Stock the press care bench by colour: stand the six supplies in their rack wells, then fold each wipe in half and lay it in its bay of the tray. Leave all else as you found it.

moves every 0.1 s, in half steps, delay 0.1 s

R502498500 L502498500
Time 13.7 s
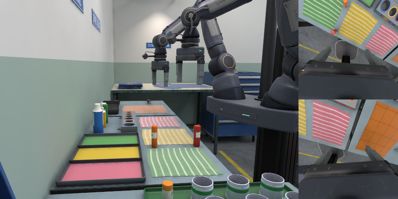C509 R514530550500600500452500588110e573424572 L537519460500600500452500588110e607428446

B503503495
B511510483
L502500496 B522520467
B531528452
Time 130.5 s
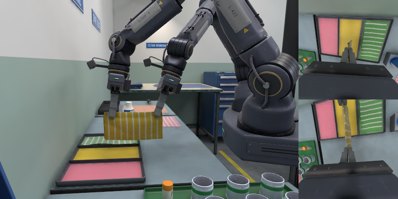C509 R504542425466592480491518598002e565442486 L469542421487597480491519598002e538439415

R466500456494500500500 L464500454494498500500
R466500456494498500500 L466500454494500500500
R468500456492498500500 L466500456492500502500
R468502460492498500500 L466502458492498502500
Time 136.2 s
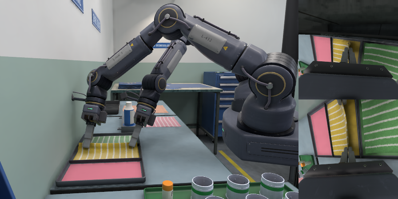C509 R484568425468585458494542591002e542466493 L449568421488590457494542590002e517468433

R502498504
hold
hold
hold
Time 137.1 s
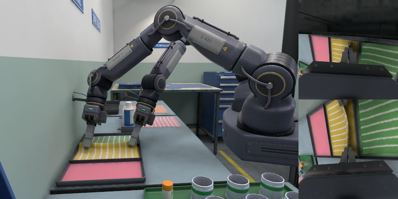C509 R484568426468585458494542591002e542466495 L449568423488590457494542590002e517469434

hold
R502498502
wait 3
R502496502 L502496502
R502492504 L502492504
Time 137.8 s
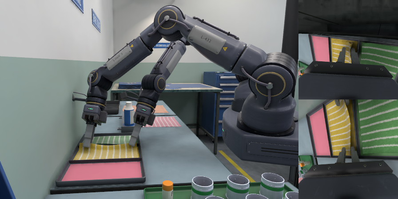C509 R484568426468585458494542591016e542466495 L449568423488590457494542590016e517469434

R502488506 L502488506
R502486508 L502486508
R502484510 L502484512
R502482512 L502482514
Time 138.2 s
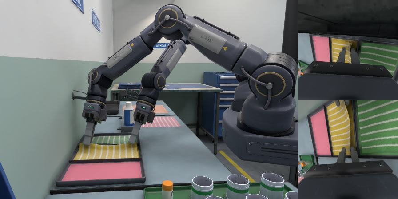C509 R484566427468585458494542591016e543465496 L448567424488590457494542590016e518468434

R502478512 L502476514
R504472510504500502500 L504472512504500502500
R510468510510500502500 L510468510510500502500
R516464506514500502500 L514462506514500500500
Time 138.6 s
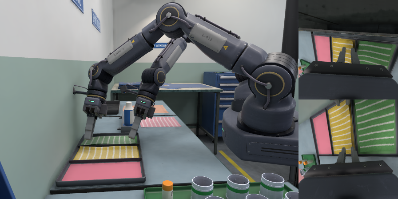C509 R484562430467585459494541591016e544462498 L449562427487590458494541591016e519466434

R520460504518500502500e526466478 L518460504518500500500
R520460504520500502500e528468476 L520462502520500502500
R518466504518500500500e526472476 L518466500518500502500
R516472502514500500500 L514470500514500502500
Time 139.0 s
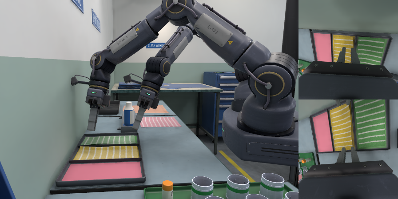C509 R487554431466589470494530595016e551454494 L452554428486594470493529595016e523456427

R512478500510500502500 L512478502510500500500
R510488502508500502500 L510486504506500500500
R506494502 L506492502504500500500
hold
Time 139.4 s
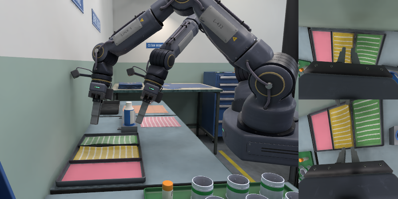C509 R490550431465591477493522597016e555450490 L454550428486596478493522597016e526451423

hold
hold
R510498506502500500510 L512498504500500500510
R520498510502500500520 L522498510502500500520
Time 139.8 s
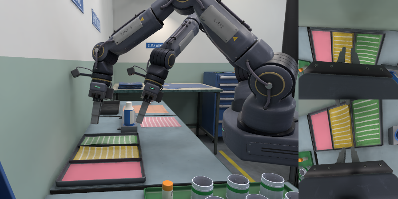C509 R490550431465591478493521598016e555450489 L454550428486597479493521598016e526451422

R532498516504500500500 L532496516504500502500
R540498520504500500530 L542498518504500500530
R552496523506500500500 L554500525506500500500
R558496527508500500500 L560500531508500500500
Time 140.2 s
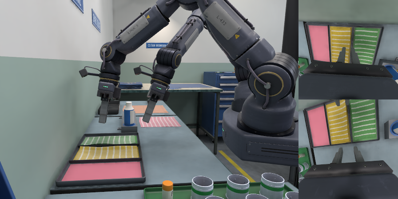C509 R497549435465592481493518598042e559446490 L461550431485597481493518598016e530448422

R560498529508500500500 L562498531508500500500
R560500531508500500500 L562498529508500500500
R564498531508500500500 L564498529508500500500
R566494529508500500500 L566498529508500500500
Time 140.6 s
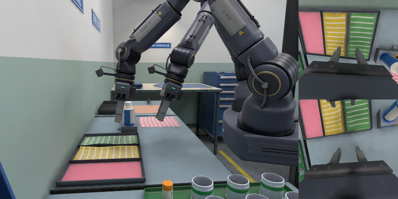C509 R509549441465593486493512599046e567440489 L474550438485598487493512599046e537442421

R564496529508500500500 L566496529508500500500
R562500529508502500500 L564496533508502500500
R558502533508502500500 L560496537506502500500
R554502539508500500500 L556498541506500500500
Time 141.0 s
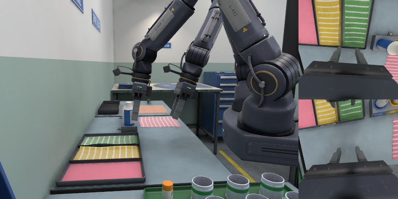C509 R523549447464593491494507600046e577434488 L488549444484599493494506600046e544437420

R548504546508500500500 L548502548506500500500
R543506552506500500500 L543504554506500500500
R535506558504500500500e520488524 L535508558506500500500
R527506562504500498500 L527510562
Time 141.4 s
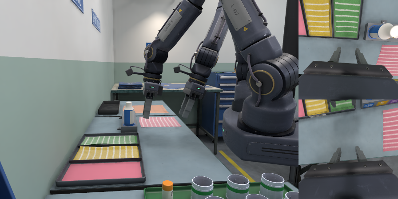C509 R532550458464593496494502600046e585430488 L497550455484599497494502600046e549435424

R515508564 L515510564502500500500
R507510564502500500500 L505510564502500500500
R503512566 L499512566
R501510568 L497512566
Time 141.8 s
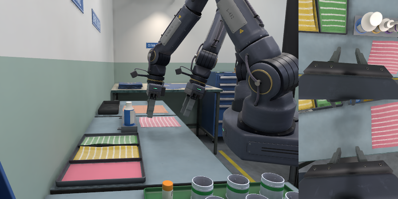C509 R535552471465593497493501600046e587429495 L499552469484599498493501600046e549438432

R497510568 L497512566
R497512568 L497512564
R495510564 L497510564
R493510564 L497510566
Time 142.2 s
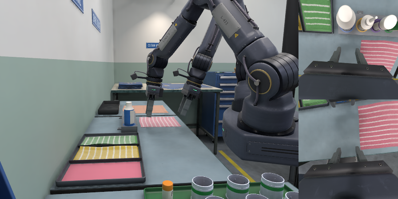C509 R534555486465594497494501600046e586429500 L498555483484599498494501600046e548443442

R493510564 L497510566
R493510564 L495510564
R495510564 L493510564
R495510564 L495512562
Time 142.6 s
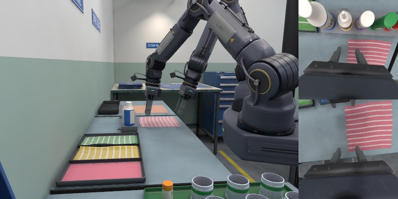C509 R532557500465594497493501600046e584430508 L497558497484599498494501600046e547450451

R495510564 L495512562
R495510564 L495512564
R495508558502502500500 L497510558
R498508548 L498508546
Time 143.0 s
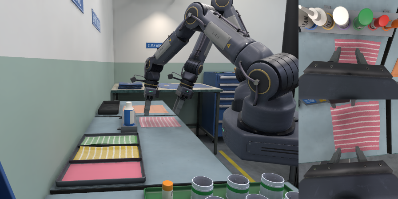C509 R530560514465593497494501600046e583433520 L496561511484599498494501600046e546459459

R500506532 L498504532
R500504522 L498502524
R500500510 L500500512
R500498502500500498500
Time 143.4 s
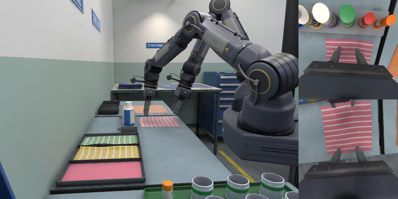C509 R530561521465594498494500600046e584435528 L495562518484599498494501600046e545465464

hold
hold
hold
hold
R500500496
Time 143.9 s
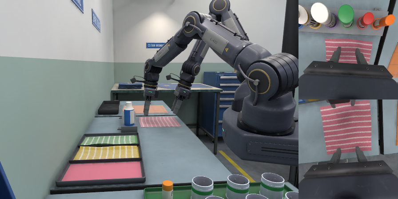C509 R530561521466594498494500600046e585436530 L495562518484599499494500600046e545465464

R500500494 L500498496
hold
hold
hold
R502504498 L500504498
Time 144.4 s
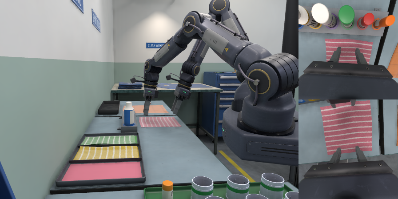C509 R530561521466594498494500600046e584436530 L495562518484599499494500600046e545465464

R502510496 L498510498
R500518496 L498516500
R500524496500500502500 L498520500
R502528496 L498526500502500500500
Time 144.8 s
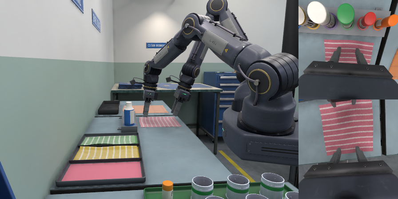C509 R530564521466594498494500600046e580436526 L495565518484599498494501600046e544467465

R502530496500498500500 L498530500
R500528500 L498524500
R500524502 L500518500
R502514498 L500512498
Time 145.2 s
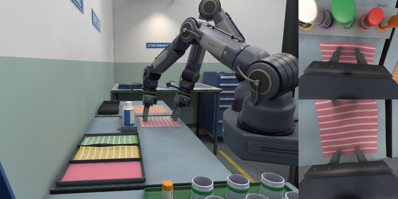C509 R530570521465594497493501600046e569439513 L494570519484599499494500600046e543470466

R502508496 L500508498
L500504500
R502508498500500500500 L500506500
hold
